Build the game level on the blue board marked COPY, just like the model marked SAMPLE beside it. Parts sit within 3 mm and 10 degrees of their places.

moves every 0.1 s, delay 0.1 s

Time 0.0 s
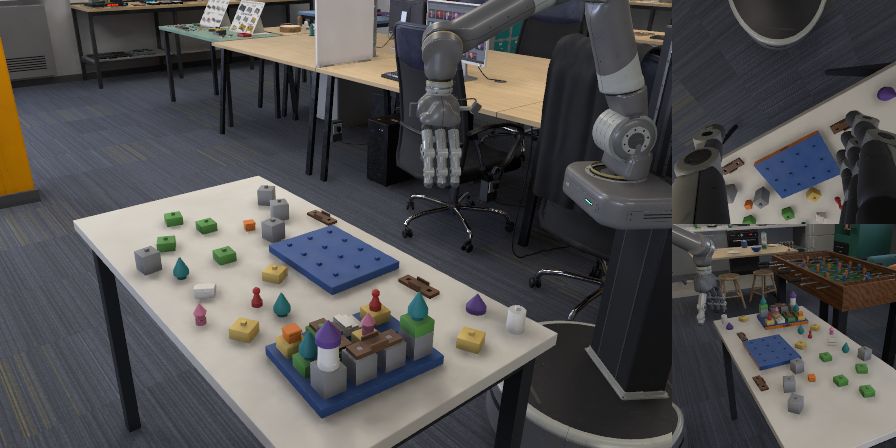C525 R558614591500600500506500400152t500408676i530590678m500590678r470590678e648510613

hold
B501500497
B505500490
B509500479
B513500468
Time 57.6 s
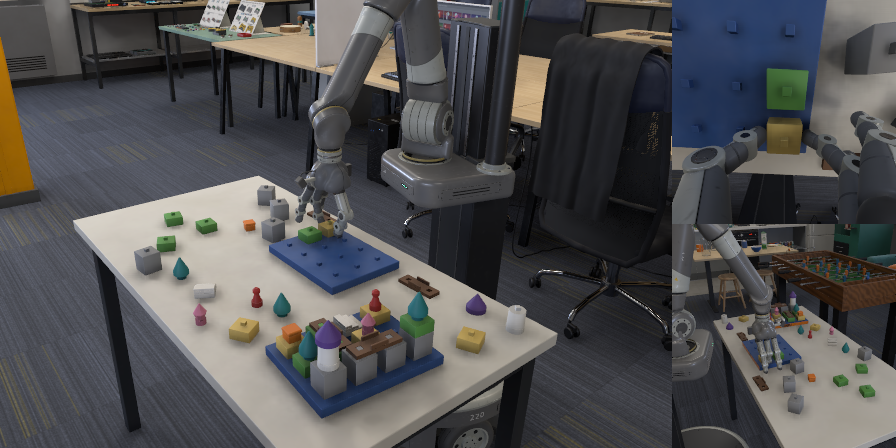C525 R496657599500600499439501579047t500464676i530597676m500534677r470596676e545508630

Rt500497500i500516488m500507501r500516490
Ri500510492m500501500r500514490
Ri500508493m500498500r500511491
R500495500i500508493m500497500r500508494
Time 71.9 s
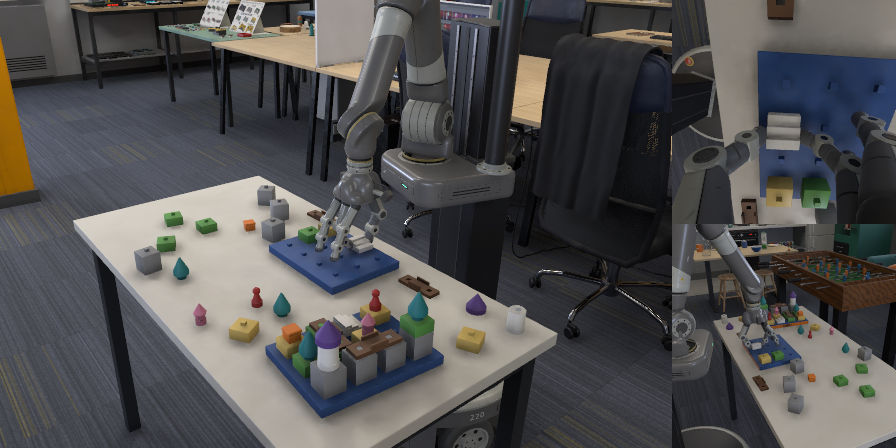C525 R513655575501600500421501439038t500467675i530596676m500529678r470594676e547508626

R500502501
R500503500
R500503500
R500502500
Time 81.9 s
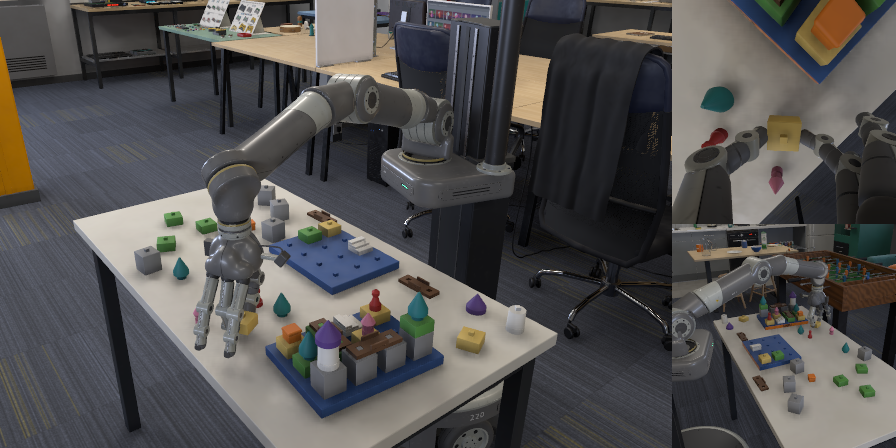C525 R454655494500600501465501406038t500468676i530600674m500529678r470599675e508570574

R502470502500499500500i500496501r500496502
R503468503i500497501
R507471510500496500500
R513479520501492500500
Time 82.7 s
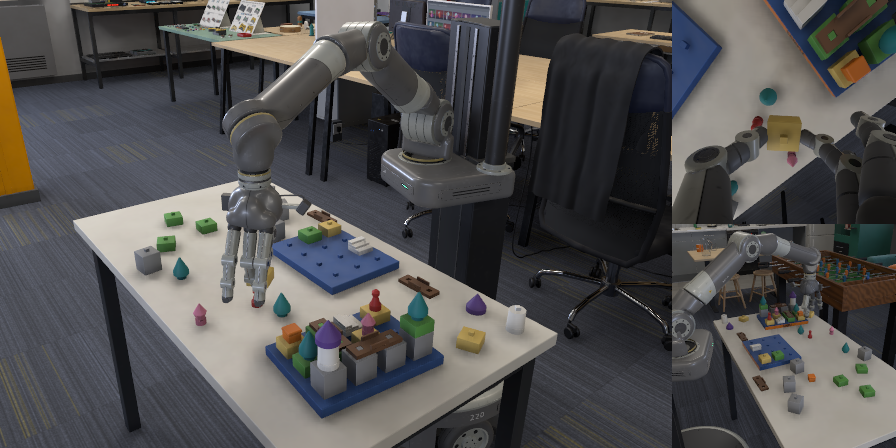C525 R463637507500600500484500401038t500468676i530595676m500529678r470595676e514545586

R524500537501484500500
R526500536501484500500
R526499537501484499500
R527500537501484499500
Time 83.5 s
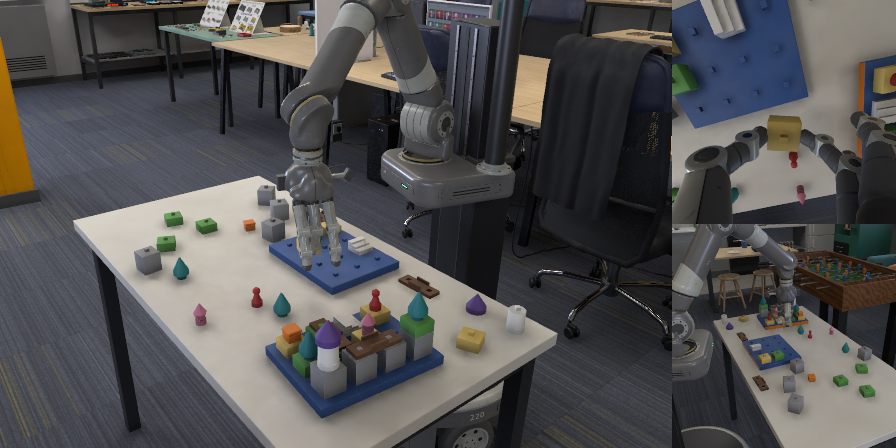C525 R486637540499600500534501406038t500468676i530595676m500529678r470595676e527518613

R525498537501484499500
R523499535501486499500
R522501531501488499500
R518508526500491499500
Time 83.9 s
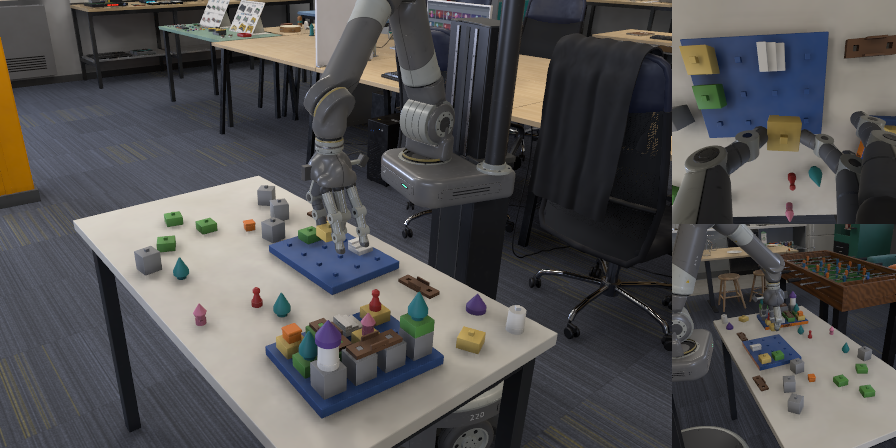C525 R496637556500600501555501416038t500468676i530595676m500529678r470595676e536511625

R514516521500495500500
R508522514501498500500
R504524507
R501521502
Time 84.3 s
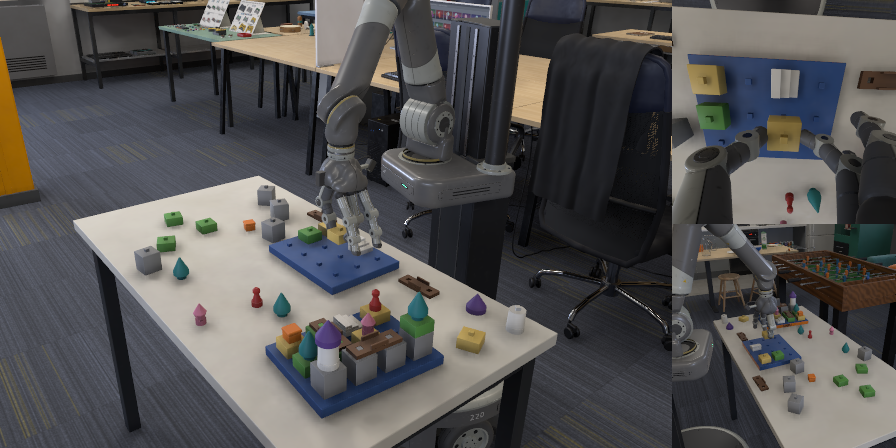C525 R502645564500600501561501421038t500468676i530595676m500529678r470595676e540509628

R500517500
R500512500
R500508500
R500504500
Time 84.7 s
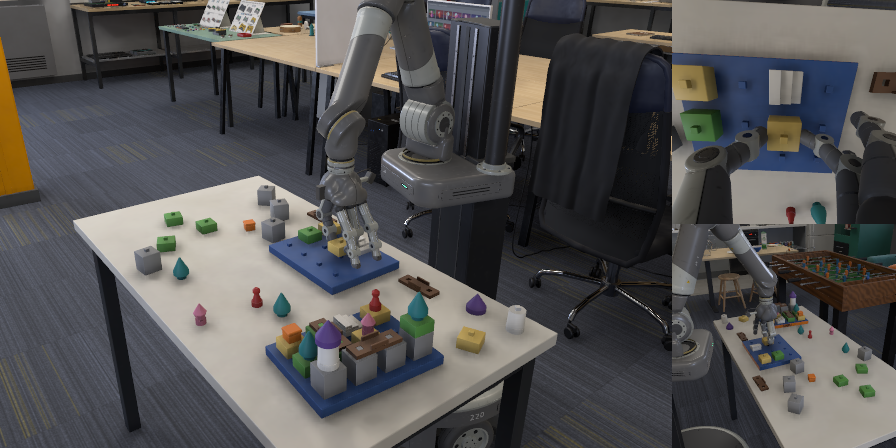C525 R502652564500600501561501420038t500468676i530595676m500529678r470595676e535511624

hold
hold
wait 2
R500501500
R500503500
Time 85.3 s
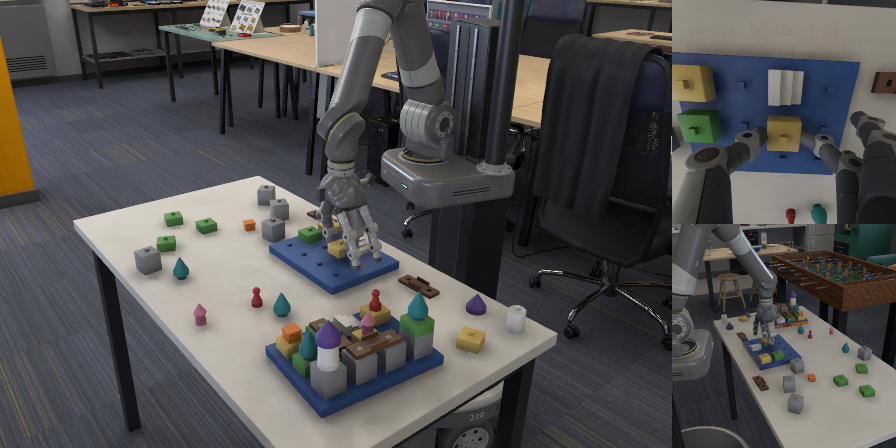C525 R502652564500600501561501420038t500468676i530595676m500529678r470595676e535512624

R500504500
R500503500
R500502500
R500502500
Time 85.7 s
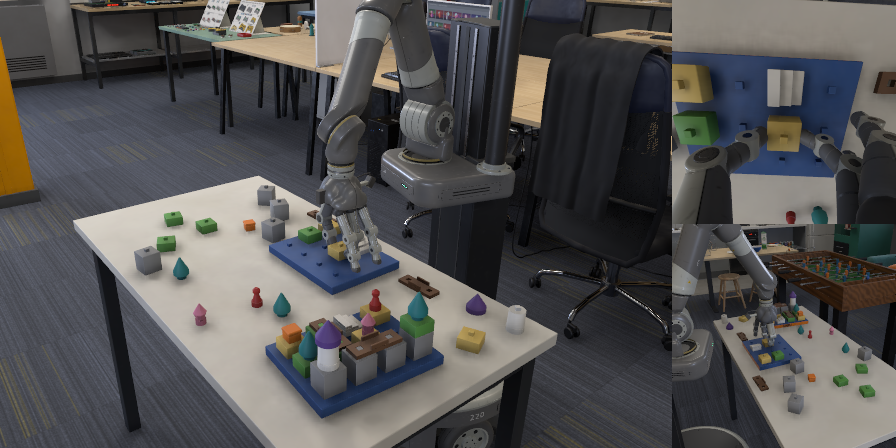C525 R502654564500600501561501420038t500468676i530595676m500529678r470595676e534512623

R500503500
R500503500
R500503500
R499503500
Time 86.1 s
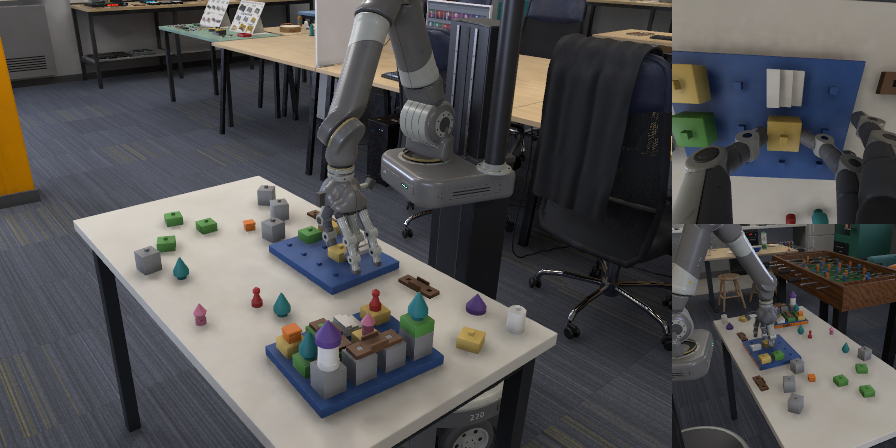C525 R502655564500600501561501420038t500468676i530595676m500529678r470595676e533513622

hold
R500500500
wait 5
Rt500506499m500491498
Rt500499500m500499500
Rt500498500m500501500
Rt500497500m500503500
Rt500497500m500504500
Rt500493500i500508496m500508500r500509496
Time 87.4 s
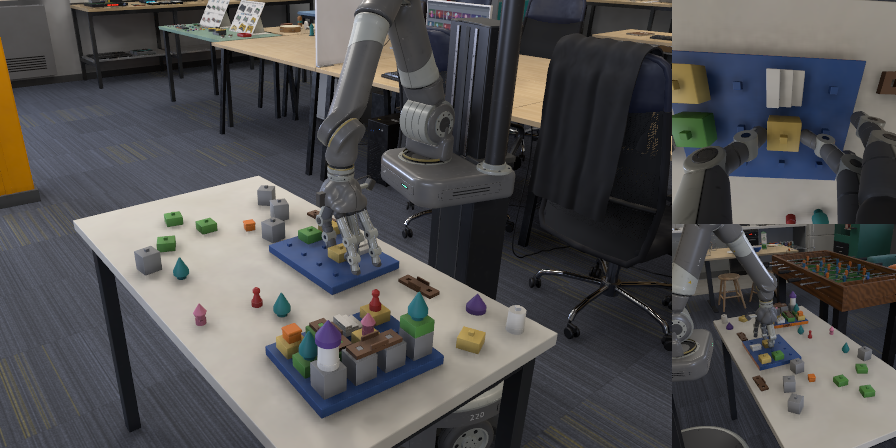C525 R502655564500600501561501420043t500465676i530595676m500531678r470595676e533513622

Ri500519490r500517491
Ri500520488r500521487
Ri500517488r500518487
Ri500512491r500512491
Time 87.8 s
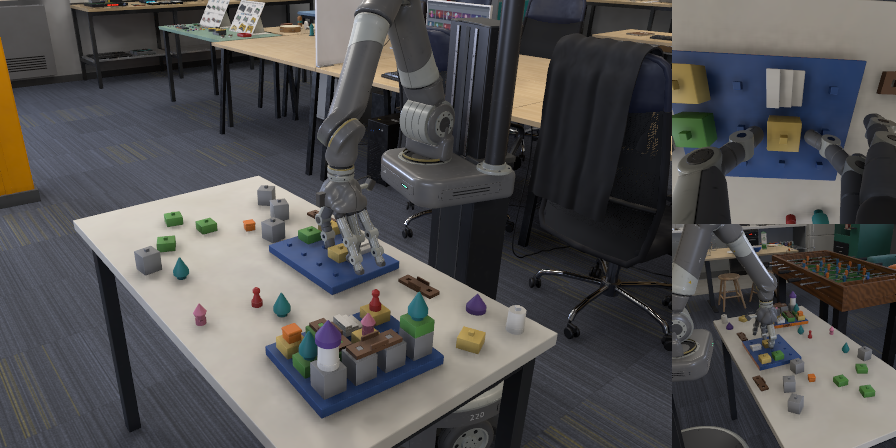C525 R502655564500600501561501420056t500459676i530612667m500539678r470610668e533513622

Ri500508494r500508493
Ri500504497
Ri500501499r500502498
Rr500503497
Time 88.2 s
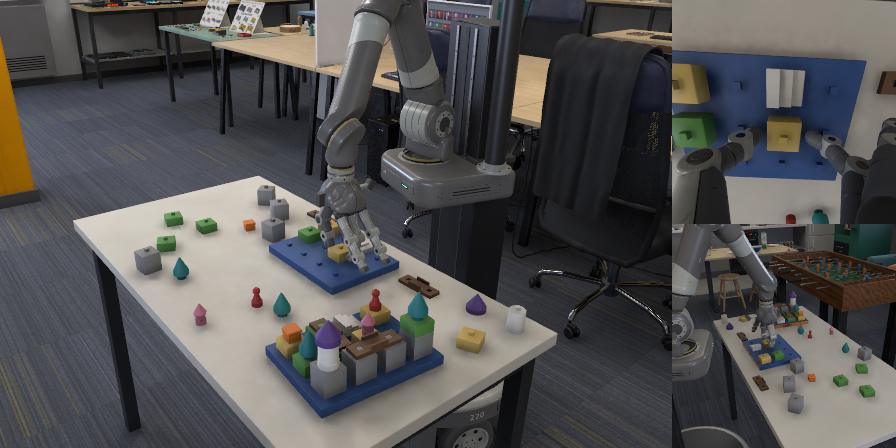C525 R502655564500600501561501420057t500459676i530624658m500539678r470621661e533513622

Ri500501499r500503497
R500497501r500505496
R500492501r500505496
R500486501
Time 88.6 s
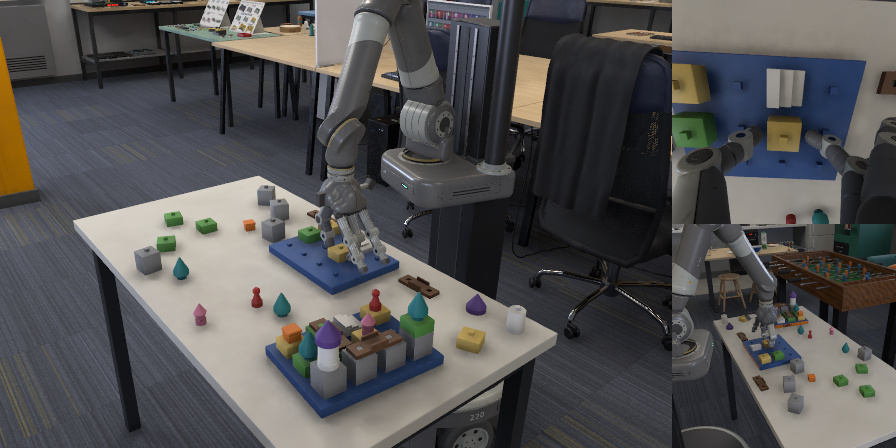C525 R502655564500600501561501420057t500459676i530623659m500539678r470620661e533513622

R500483500r500503497
R502480498
R503477496
R507478490
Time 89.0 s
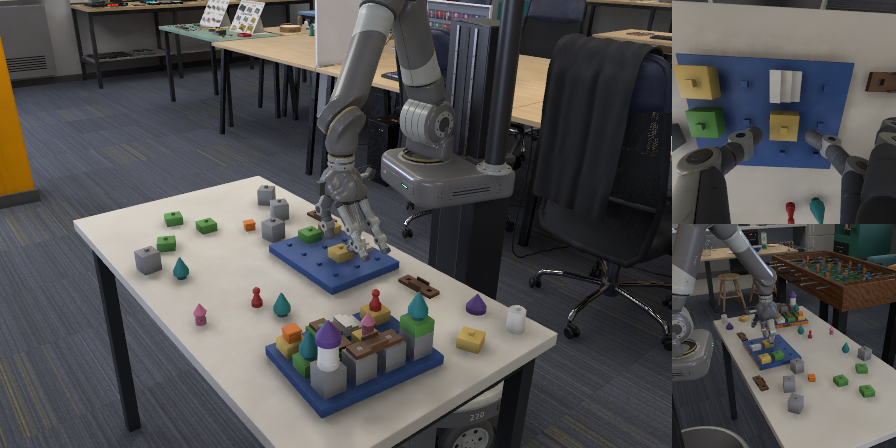C525 R502648564500600501561501420057t500459676i530623659m500539678r470624657e538510626

R513482482500499499500
R520488475500497499500
R525494469500495500500
R527498466500495500500
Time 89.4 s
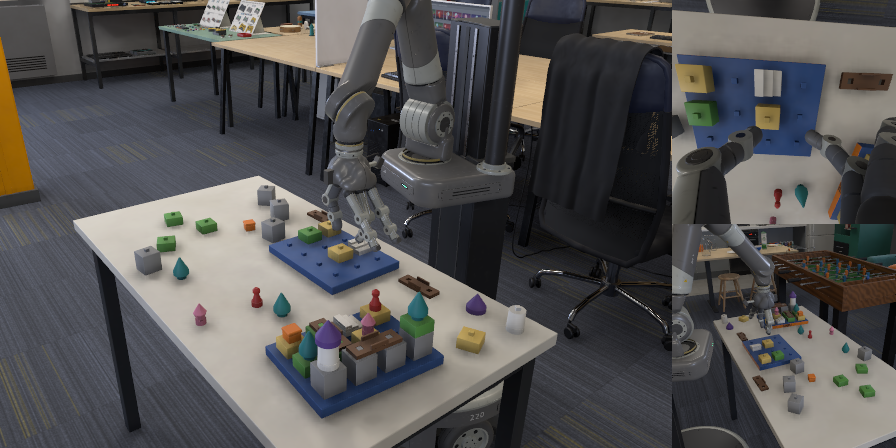C525 R508640556500600500562500422057t500459676i530623659m500539678r470625657e541509627

R528500464500495500500
R528500464500494500500
R528500465500494500500i500502498
R527500465499494500500
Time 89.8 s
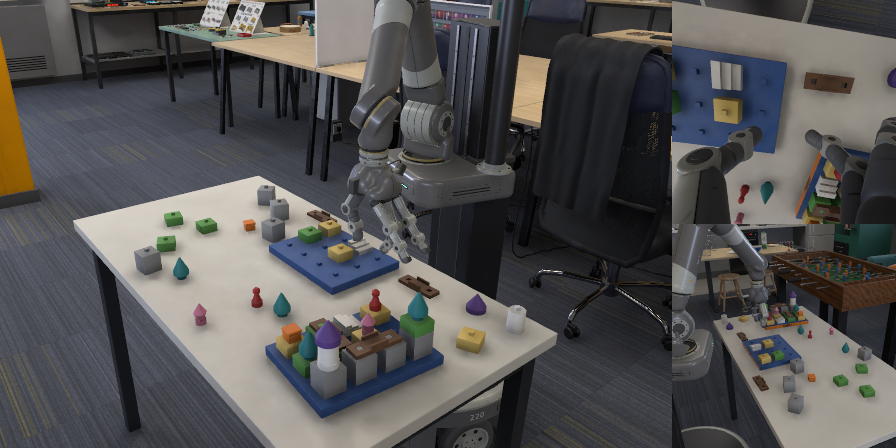C525 R520639541500600501569501427057t500459676i530623659m500539678r470625657e540512618

R527499466499494500500
R528499466499494499500i500503497
R528500465499494499500
R528501465500494500500
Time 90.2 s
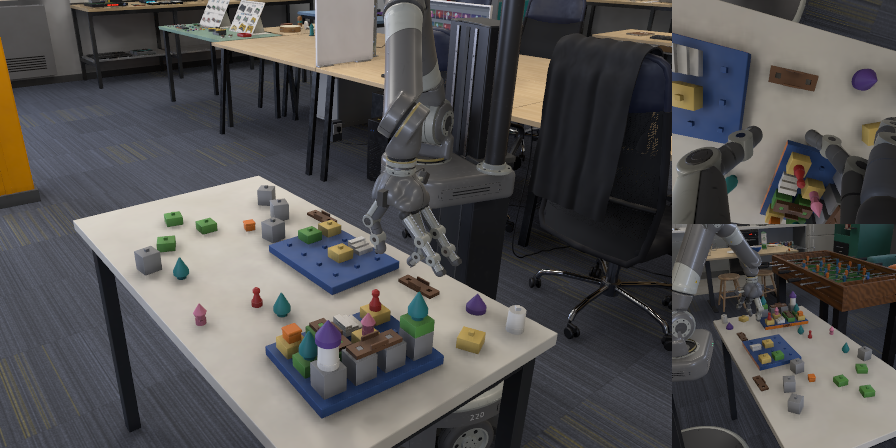C525 R532639525500600501575501434057t500459676i530623659m500539678r470625657e539516608

R529501465500494500500
R528501465499494500500
R526499465499494500500
R526499465499494500500
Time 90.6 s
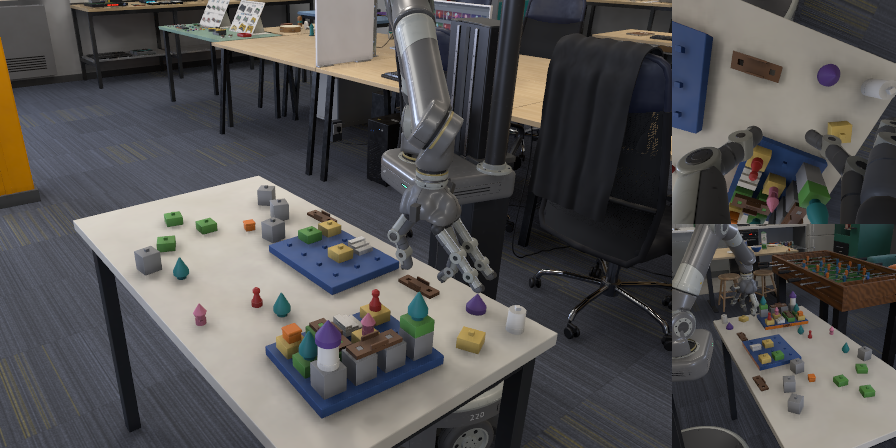C525 R545639510500600501581501441057t500459676i530623659m500539678r470625657e540523596

R527500466499494500500
R525502469499495500500
R523504471499496500500
R518509476
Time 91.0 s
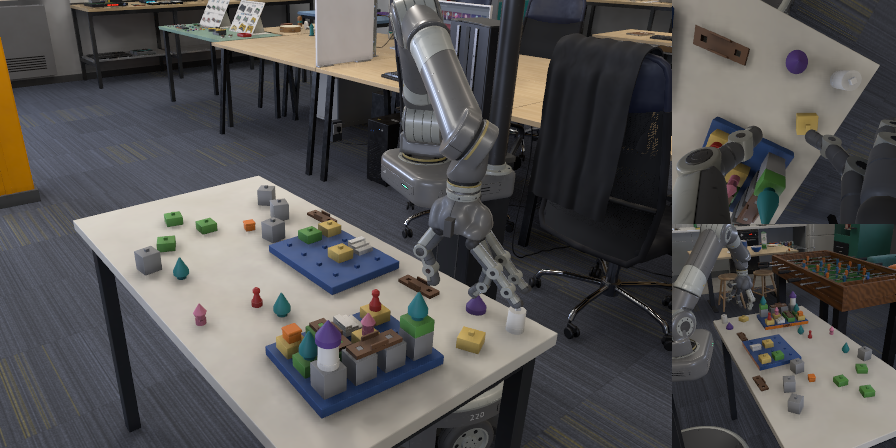C525 R556639495500600501585501448057t500459676i530623659m500539678r470625657e543532585

R513514482499499500500
R508517489499499500500
R504518494
R502516497
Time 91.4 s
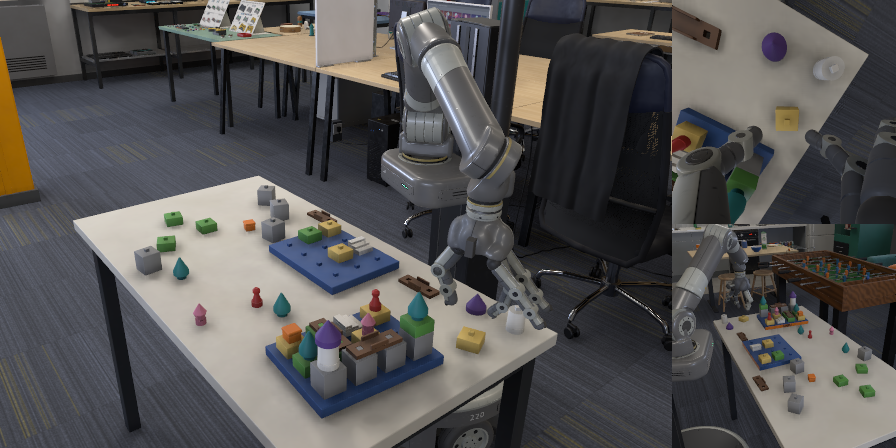C525 R563645486499600501587501450057t500459676i530623659m500539678r470625657e546539576

R501511499
R500507500
hold
R500500500
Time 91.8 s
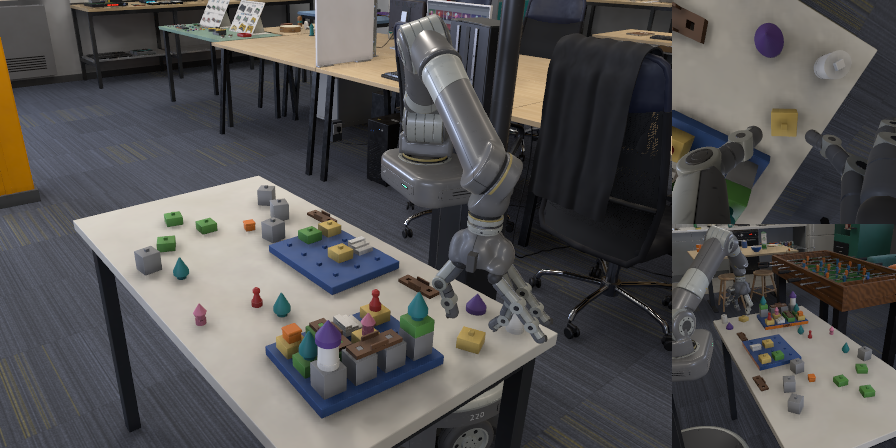C525 R563651485499600501587501450057t500459676i530623659m500539678r470625657e546542574

hold
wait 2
R500502501500499500500
R500505500
R501509500500498500500
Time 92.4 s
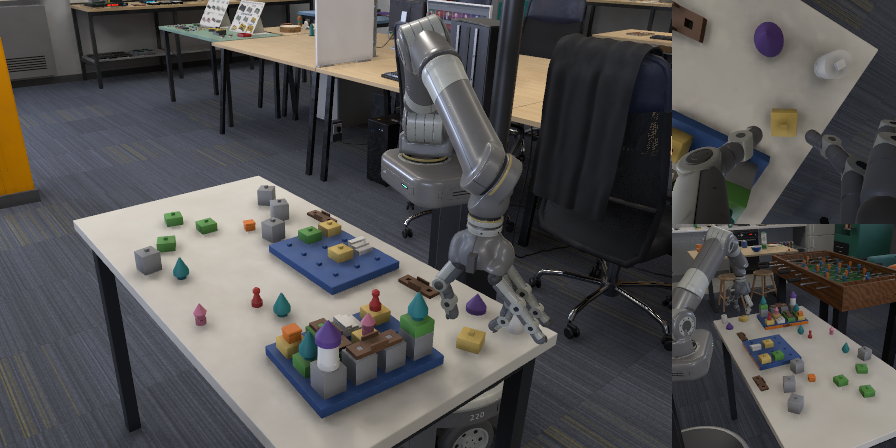C525 R563651485500600500587501451057t500459676i530623659m500539678r470625657e546542574

R501512500500498500500
R500514500
R499514500500499500500
R499511500
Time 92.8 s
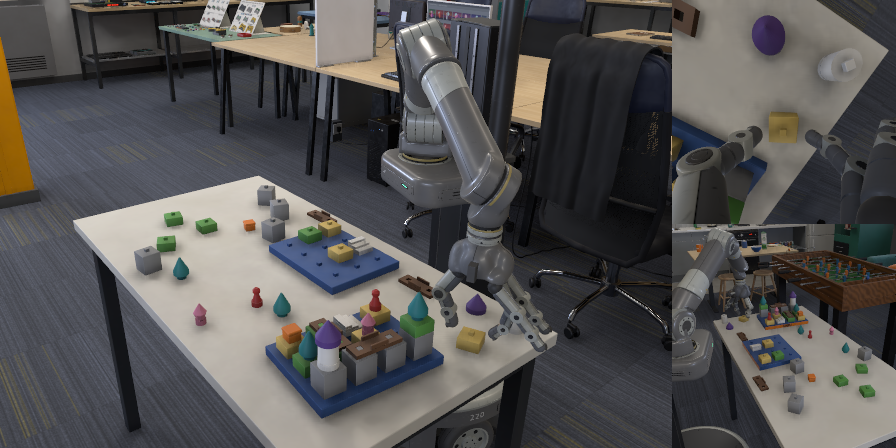C525 R564656485500600501588501453057t500459676i530623659m500539678r470625657e545544573

R499508501
R500505501
R500503500
hold
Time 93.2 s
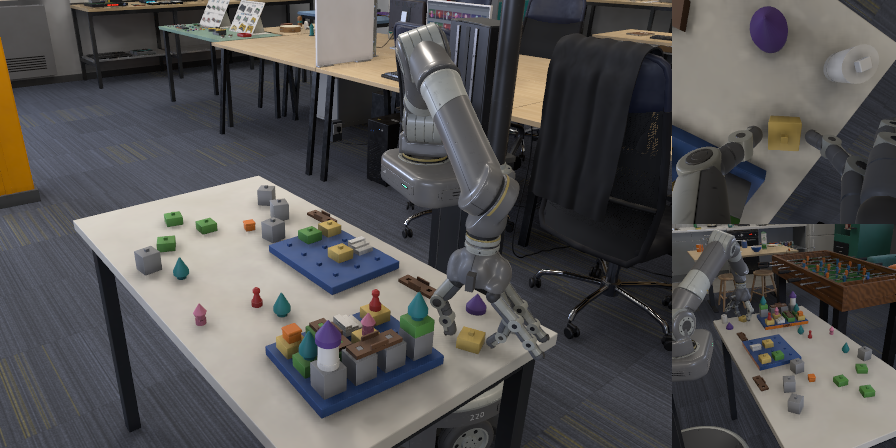C525 R563660485500600501589501454057t500459676i530623659m500539678r470625657e545546571

hold
hold
Rt500505500i500502498m500495500
hold
Rt500505500m500495500
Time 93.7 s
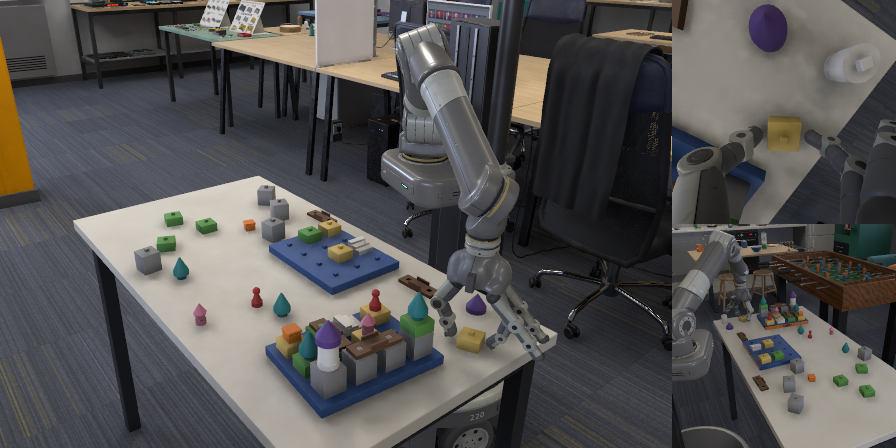C525 R563660485500600501589501454053t500460676i530622659m500537678r470625657e545546571

Rt500505500m500495500
Rt500505500m500495500
Rt500505500m500495500
Rt500505500m500495500
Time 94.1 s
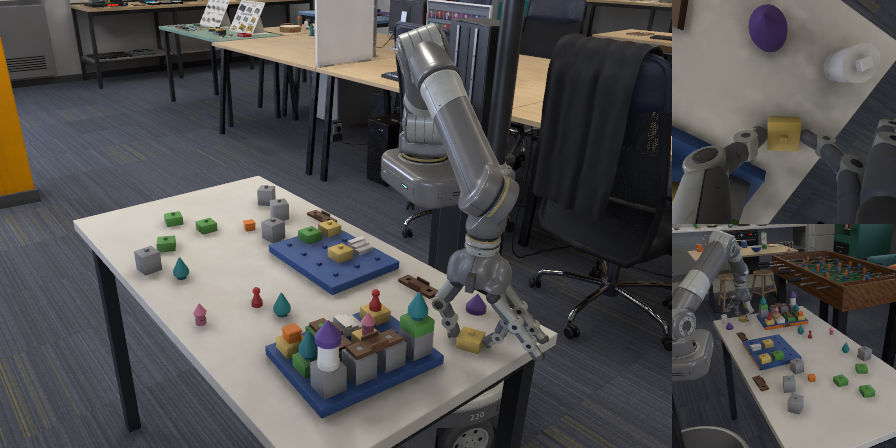C525 R563660485500600501589501454042t500466676i530622660m500531678r470625657e545546571

Rt500502499m500496499r500499501
Rt500506498i500500499m500489497r500494505
Rt500510497i500496503m500483495r500493506
Rt500511497i500493506m500483495r500492506
Rt500512497i500494505m500482495r500492506
Ri500495503r500492506
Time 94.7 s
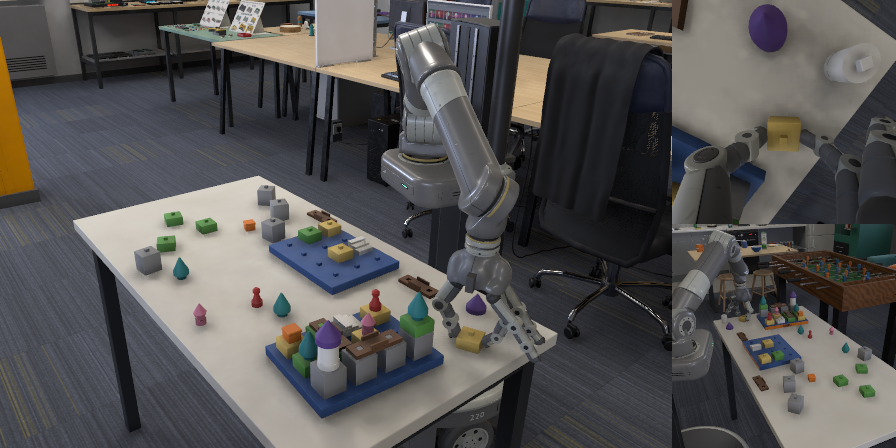C525 R563660485500600501589501454039t500467675i530614666m500529678r470618662e545546571

Ri500496503r500492505
Ri500498501r500492505
R500498501r500492505
R500493501r500492505
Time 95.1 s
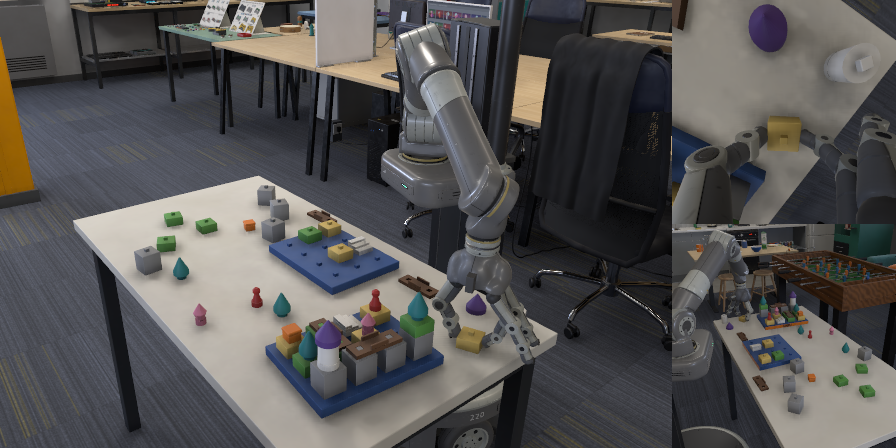C525 R563660485500600501589501454038t500468675i530607671m500529678r470608669e545546571

R500487500i500497502r500492504
R500482499i500495503r500493503
R500478500
R499474501i500498501r500496502
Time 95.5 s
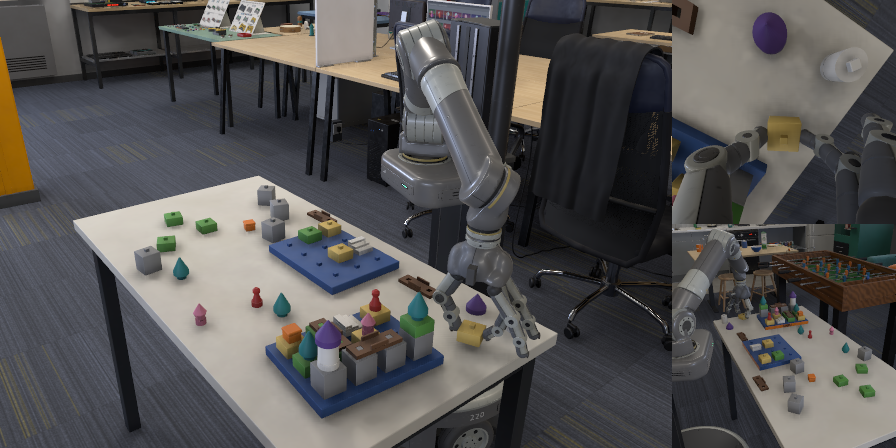C525 R563655485500600500589501454038t500468675i530605672m500529678r470598675e545544573

R497471506i500498501
R495469512
R493474522
R490483533i500498501
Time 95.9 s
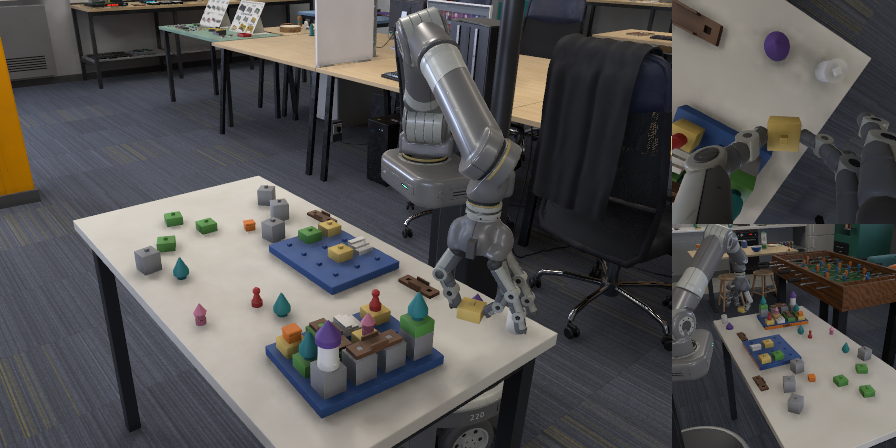C525 R562643488500600500589500454038t500468675i530602673m500529678r470594676e545537578

R488492541
R487496543
R486498543501503500500
R486498541501508500500i500498501
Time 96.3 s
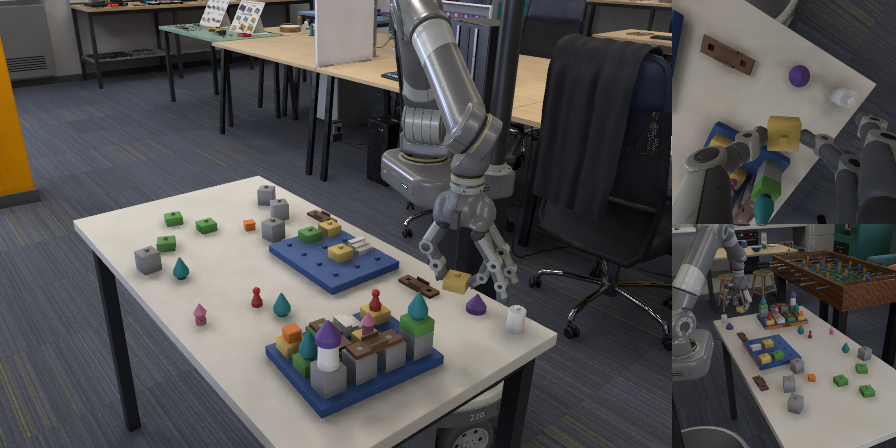C525 R557638504499600500589500454038t500468675i530601674m500529678r470594677e543525592

R488498535501513500500
R490498527501519499500
R491500521501522499500
R491501519501522500500
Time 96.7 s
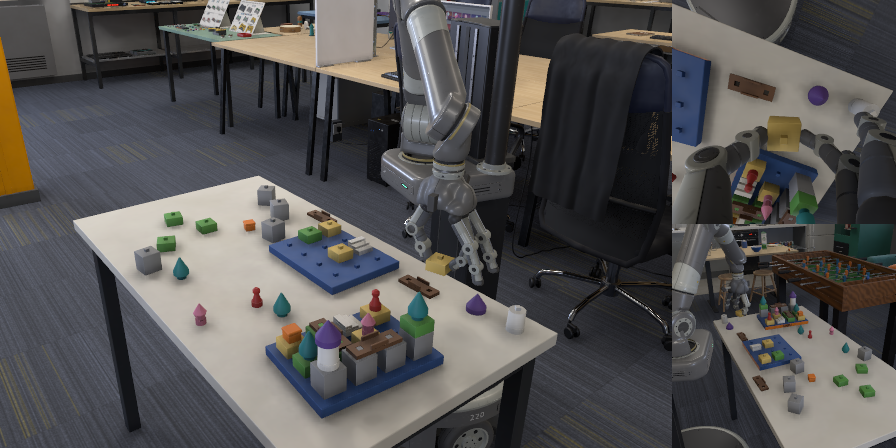C525 R552638520500600500578500437038t500468675i530599675m500529678r470594677e544517605

R492500519501523500500
R492500518501523500500
R490500517501522500500
R490500517500522500500
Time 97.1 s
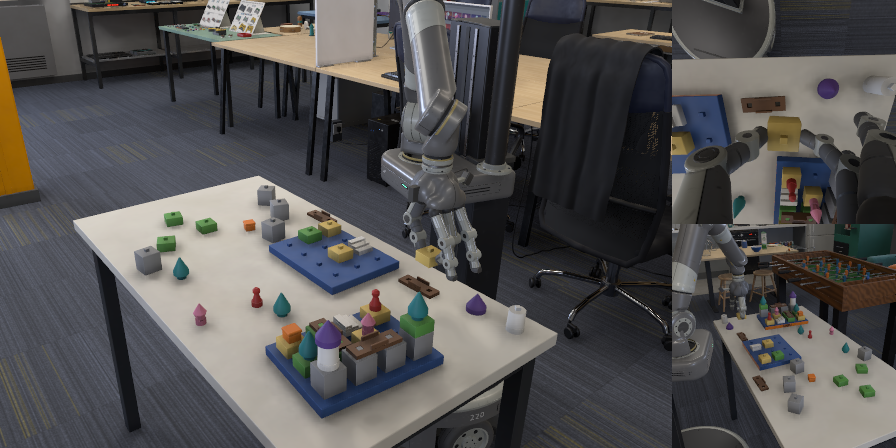C525 R548638528500600501551500414038t500468675i530599675m500529678r470594677e546514610

R489500517500522501500
R488501516500522500500
R487501515500523500500
R488501516501523500500
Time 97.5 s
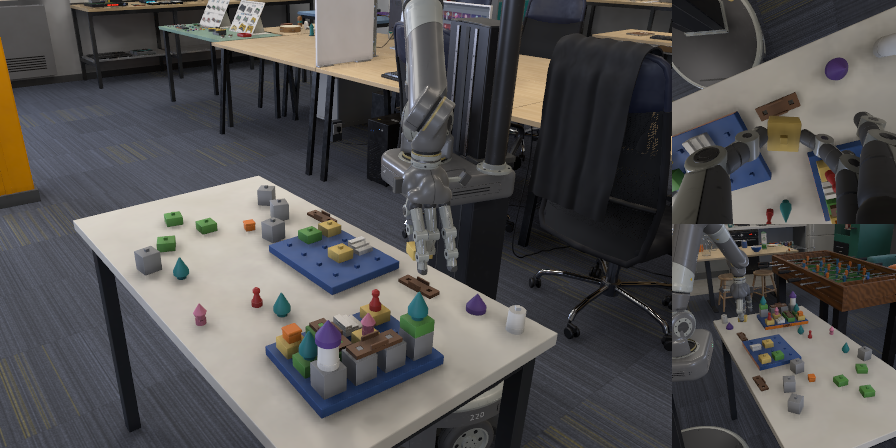C525 R543638536500600500519500402038t500468675i530599675m500529678r470594677e548511616

R489501517501522500500
R489501516500522500500
R488500516500523500500
R488499515500522500500
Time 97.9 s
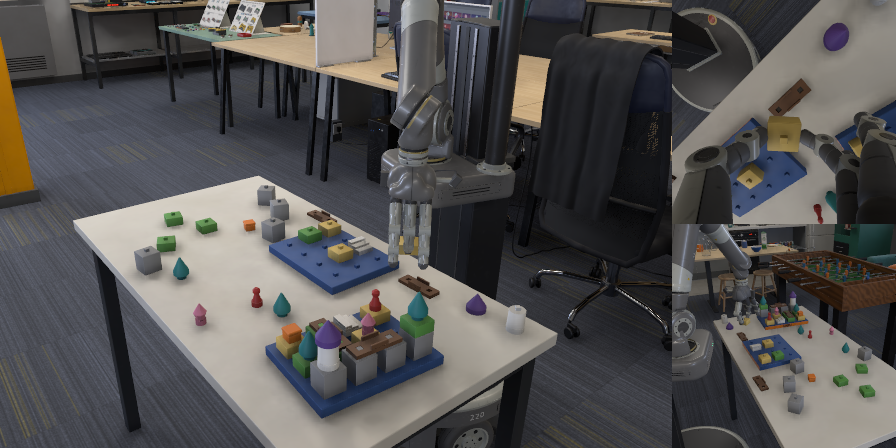C525 R538639543501600500483501401038t500468675i530599675m500529678r470594677e549510620

R488500515500522500500
R489500516500522500500
R488500516500523500500
R488500516500523500500
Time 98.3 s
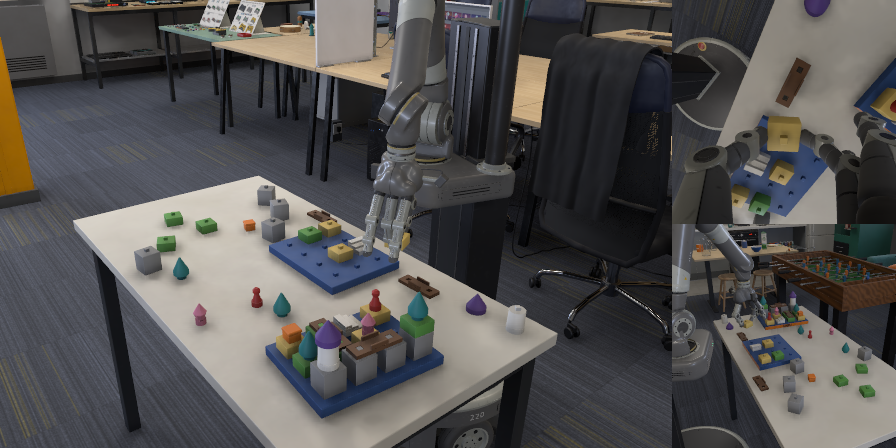C525 R533639550501600500450500413038t500468675i530599675m500529678r470594677e551508625

R486502517501521500500
R484505519501519500500
R485511518500514501500
R489518515500507501500
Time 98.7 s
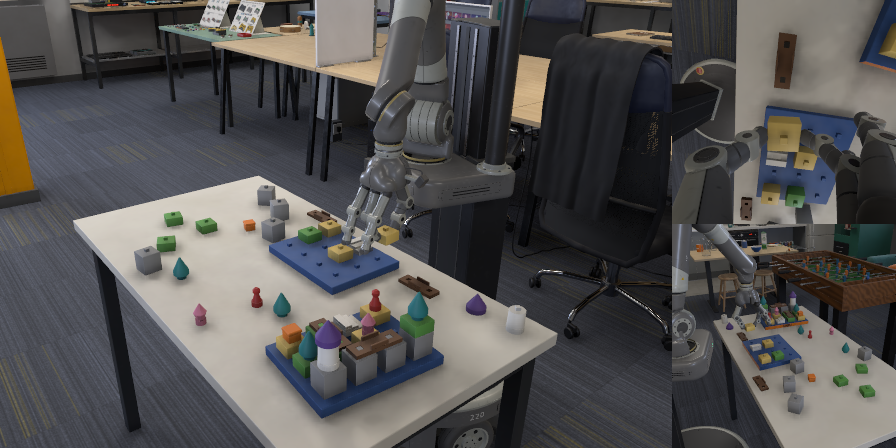C525 R526640558501600500425501434038t500468675i530599675m500529678r470594677e551507629

R494521509
R497520504
R499515501
R500511500
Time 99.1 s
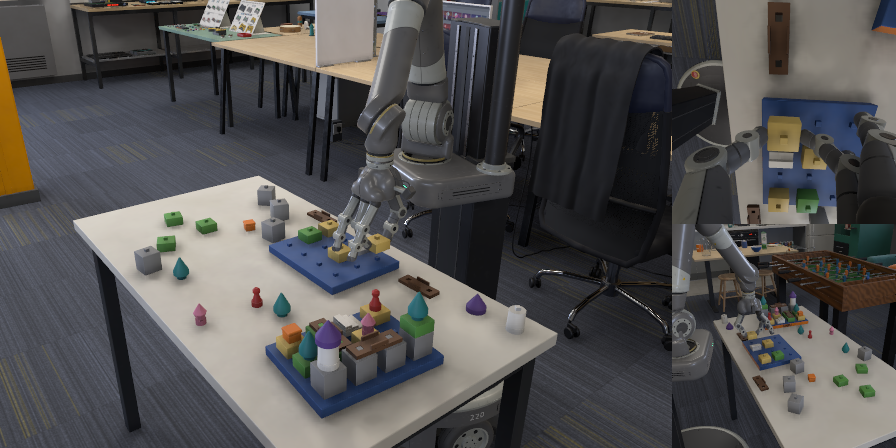C525 R523648562500600500421500439038t500468675i530599675m500529678r470594677e549508625

R500507500
hold
hold
hold
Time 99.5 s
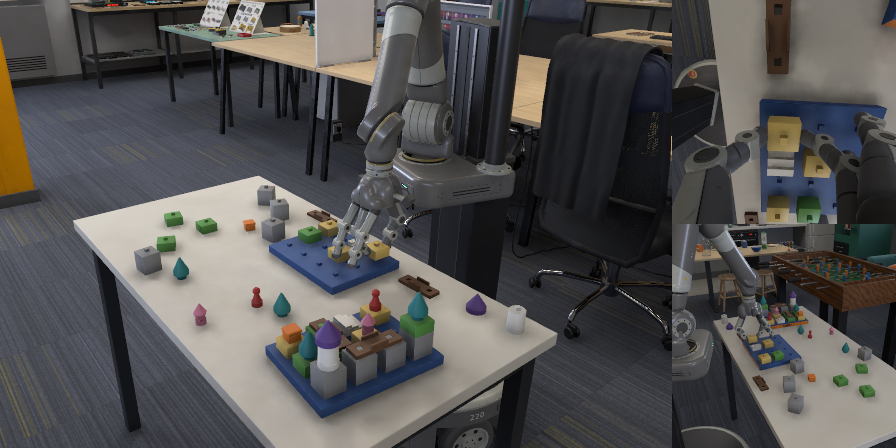C525 R523652562500600500421500439038t500468675i530599675m500529678r470594677e547509623

R502501499
R503503499
R502504500
R500504500
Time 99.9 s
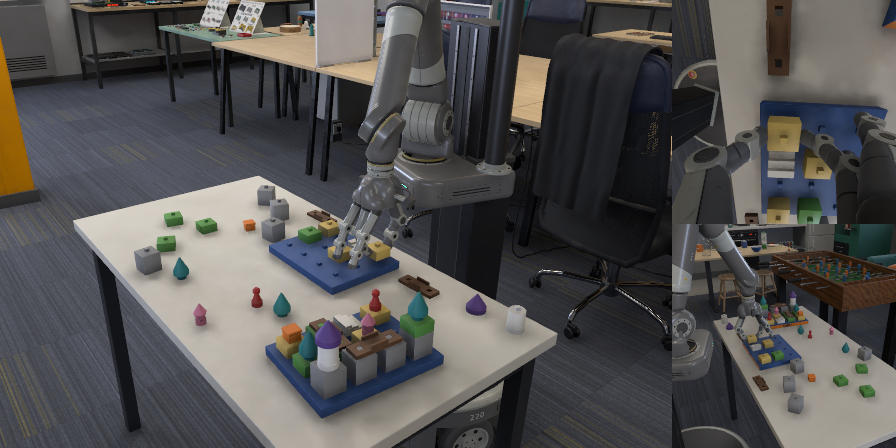C525 R524652562500600500421500439038t500468675i530599675m500529678r470594677e547509623

hold
hold
hold
hold
R500500501
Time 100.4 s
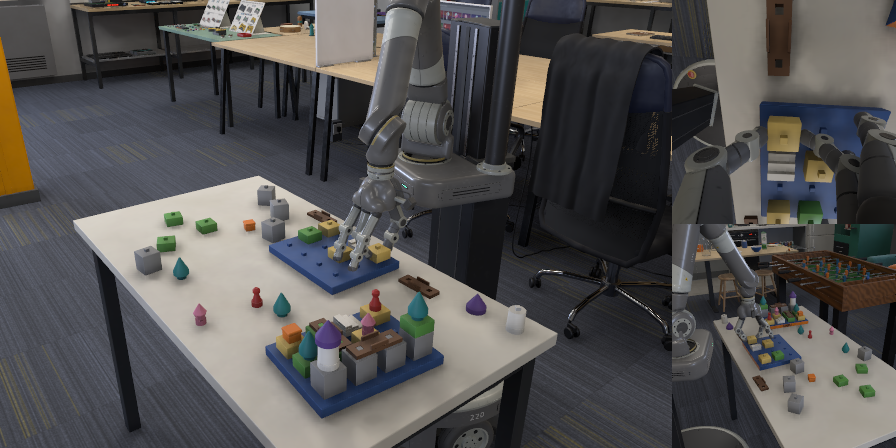C525 R524653562500600500421500439038t500468675i530599675m500529678r470594677e547510622

hold
hold
R500501500
R500502500
